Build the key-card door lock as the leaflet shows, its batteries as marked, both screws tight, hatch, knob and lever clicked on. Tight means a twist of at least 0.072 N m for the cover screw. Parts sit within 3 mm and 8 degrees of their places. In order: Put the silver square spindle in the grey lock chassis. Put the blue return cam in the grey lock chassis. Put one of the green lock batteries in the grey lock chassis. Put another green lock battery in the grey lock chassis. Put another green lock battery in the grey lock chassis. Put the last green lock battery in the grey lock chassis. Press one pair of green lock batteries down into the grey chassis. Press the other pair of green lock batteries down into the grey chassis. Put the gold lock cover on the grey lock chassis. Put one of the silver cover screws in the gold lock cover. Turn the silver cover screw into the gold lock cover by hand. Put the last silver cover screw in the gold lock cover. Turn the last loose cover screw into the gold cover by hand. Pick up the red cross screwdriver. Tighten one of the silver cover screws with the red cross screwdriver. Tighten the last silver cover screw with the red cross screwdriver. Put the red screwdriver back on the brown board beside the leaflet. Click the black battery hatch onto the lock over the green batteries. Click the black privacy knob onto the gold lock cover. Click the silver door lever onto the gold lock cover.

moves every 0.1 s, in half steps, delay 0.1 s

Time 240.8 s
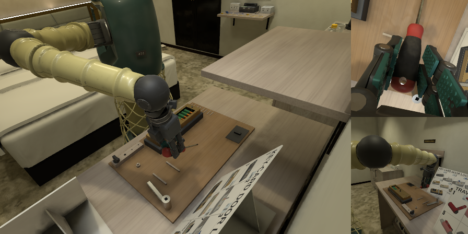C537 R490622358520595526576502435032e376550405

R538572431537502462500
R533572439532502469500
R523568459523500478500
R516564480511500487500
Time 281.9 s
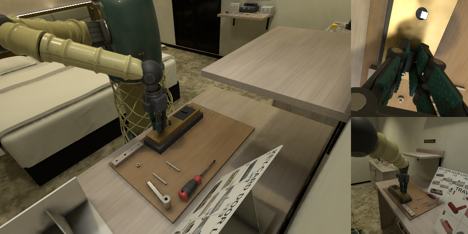C537 R472631408500600499574500433011e360530411

R499516502
R499524502
R499528502e500520494
R499516502
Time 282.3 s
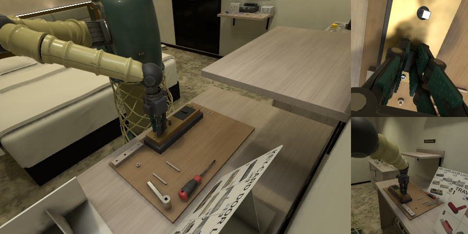C537 R472634407500600500574499433012e360532411

hold
R499510504
R499504504502500501514
R499502504
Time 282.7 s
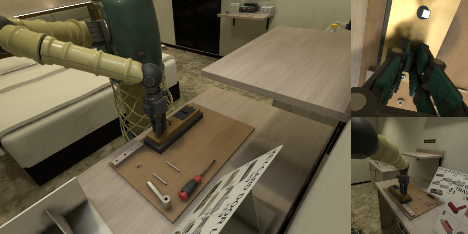C537 R472634407500600500574500433013e360532411

hold
R502494501500500500487
R502488501
R500490500
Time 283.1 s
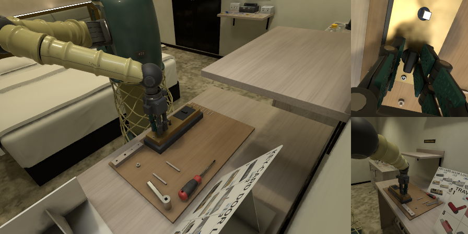C537 R472633408500600500574500433013e360531411

hold
R500498500
hold
hold
hold
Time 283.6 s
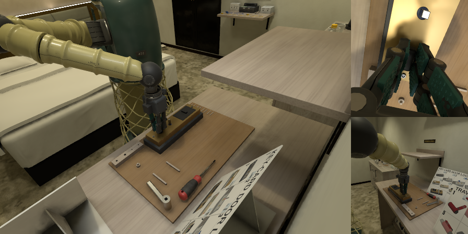C537 R472633408500600500574500433012e359531411

R500500500500500500514
hold
hold
hold
hold
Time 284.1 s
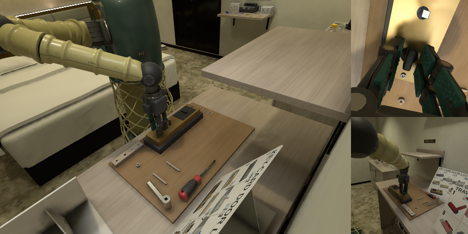C537 R472633408500600500574500433026e359531411

hold
R502488501
R502480501
hold
R499496502
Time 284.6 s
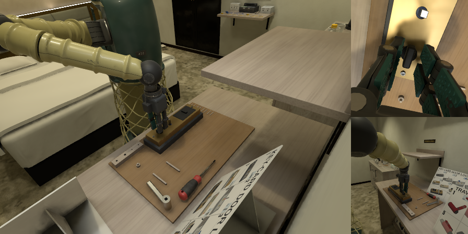C537 R472630407500600500574500433026e359530411

R500500500500500500474
hold
hold
hold
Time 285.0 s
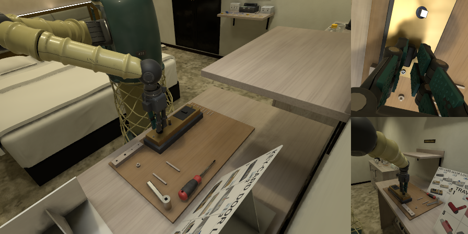C537 R472630407500600500574500433000e359530411

hold
R499506502
R499514502e501512496
R502518501e504516495
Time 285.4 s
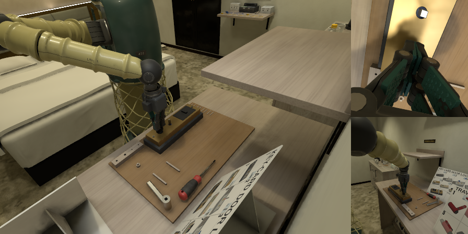C537 R472631408500600500574500433000e359531411

R500518500
R500520500
hold
hold
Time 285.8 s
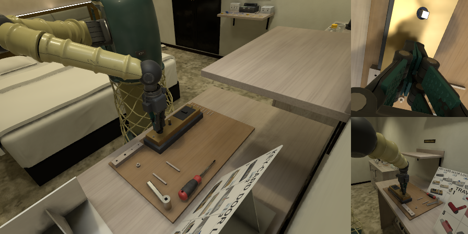C537 R472631408501600499574499433000e359531411

R500498500
R502474494
R504450472503502499500e487488506
R503442444504502495500e480498503
R503466416508504490500e482516498
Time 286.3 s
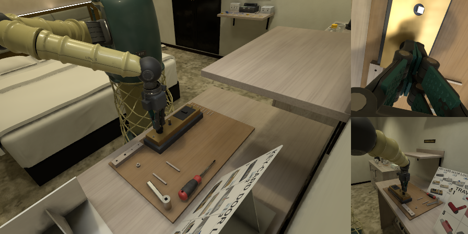C537 R472624403502600501574499433000e357529412

R504494395510506489540e488532491
R505510387510506489540e498542489
R506514385510506489540e507544488
R507516388510506489540e513544488
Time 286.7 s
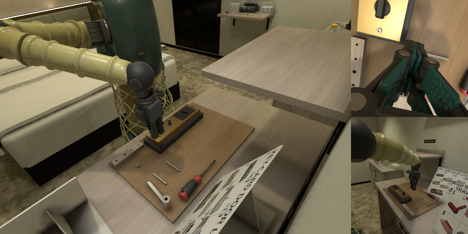C537 R473623380509599509571499430000e356537410

R509516388509506486540e523548485
R509518388509506488540e531548486
R507518388509506488538e539548486
R505518391507506488500e546550485
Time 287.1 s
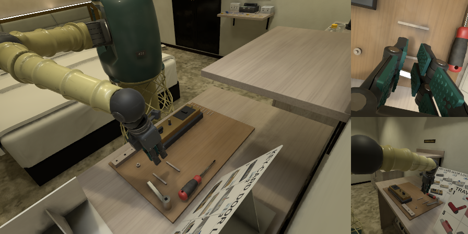C537 R474626356519597517568500427040e363548406

R506520396507506488500e551548489
R505530404506506489500e559552490
R505538415505506491500e562554493
R504542442504504495500e550546497
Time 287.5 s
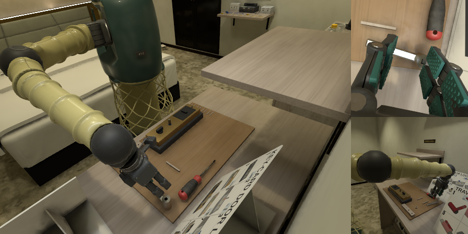C537 R475632333527594522565499424044e376560404

R502540471501502498500
R502524490
R502508501498500499500
hold
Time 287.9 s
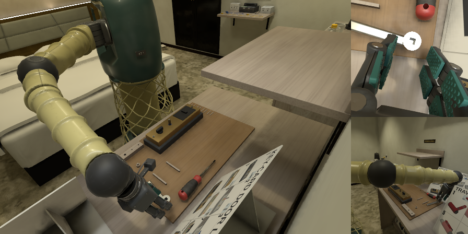C537 R475638327529593524564499423044e380564404

hold
R508512507500492500500
R514526514500486500500
R513532511500490500500
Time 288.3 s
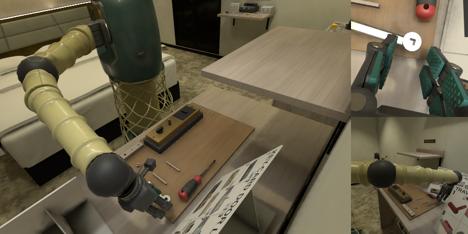C537 R476640328529593525567499426044e382566404

R503528503
R499516502
hold
hold
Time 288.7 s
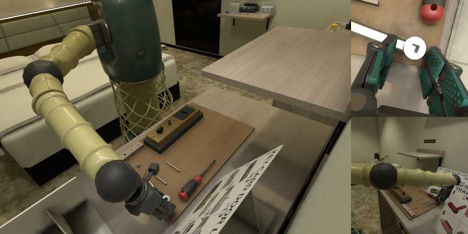C537 R477645329528593525569499428044e383568404

R502498501500500500471
hold
hold
hold
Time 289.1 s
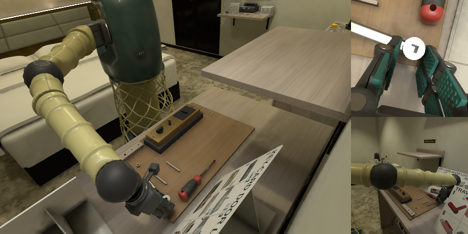C537 R477645329528592526569499428025e383568404

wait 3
R502488501
R502478501
R500480500
hold
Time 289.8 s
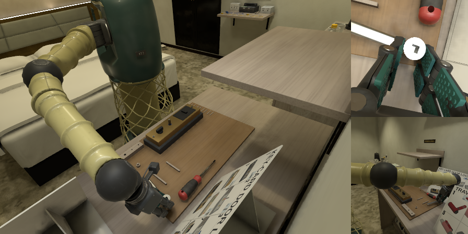C537 R477642329528593525569499428025e383566404

hold
hold
R503476510496500505500
R508456520490500511500e485462501
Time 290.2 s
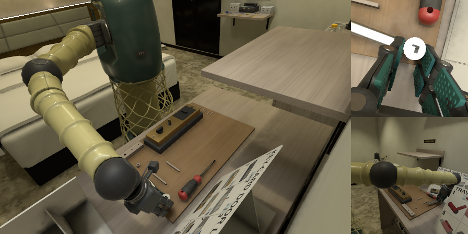C537 R477642329528593525569499428025e382564404

R520456545474498525500
R531476573462496540500
R545492593452496551500
R552504602446496555500e591398525
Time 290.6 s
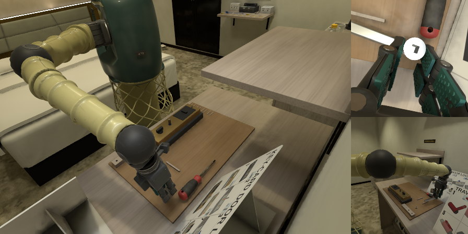C537 R482635341506600503571498429025e385545406

R558508598447496553500e619422530
R560506588452498551500e636452535
R565504579455498548500e654470543
R570504576456498544500e666484554
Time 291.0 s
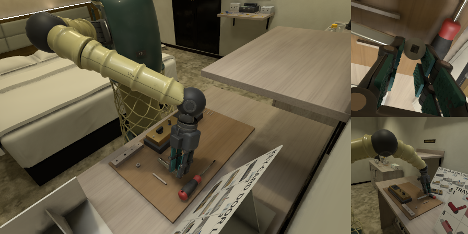C537 R495637361470589466573499432025e412533413

R573502573459498543500e666498564
R575500570460498541500e663514572
R576500566462498540500e657530578
R571508562464498536500e642544579
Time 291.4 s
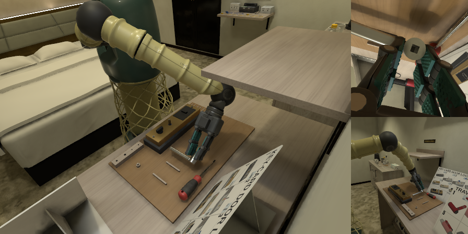C537 R510638376447561441575501434025e446535428

R562520557468498531500e622556574
R542528536480498520500e579554548
R517534517492500510500e536544519
R501524503
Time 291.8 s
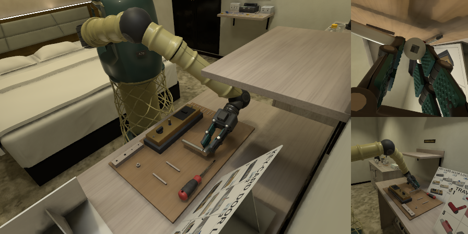C537 R521642385438538431575503434025e464545438

R499510502
hold
hold
R500506500
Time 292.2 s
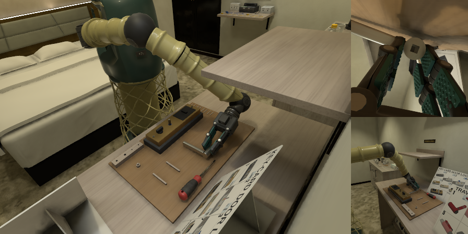C537 R521645386438538431575503434025e465546439

R500512500500500500519
hold
R500502500
hold
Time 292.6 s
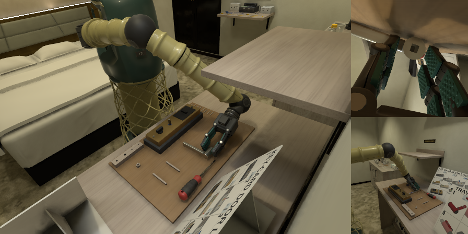C537 R522646386438538431575503434044e465548439

hold
hold
R499478502
R497456501500494500500
